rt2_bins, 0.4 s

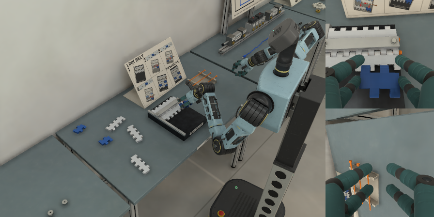R 392 -436 108, 63 -11 -77, -76 13 -64, 20, tips 19 -18 131, 19 18 131, -19 18 131, -19 -18 131. L 512 25 126, 63 -14 -77, -22 -98 0, 43, tips 19 29 131, 19 -30 131, -19 -36 132, -19 36 132. Base. Camera -154 1258 1327, 41 -62 -67, -83 -55 0

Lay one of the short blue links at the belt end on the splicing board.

0 128 128 128 128 128 128 209 128 128 128 128 128 128 128 128 128 128 128 128 124 120 97 128 127 132 156 128 128 128 128 128 128 128 128 128 128 128 128 128 128 128
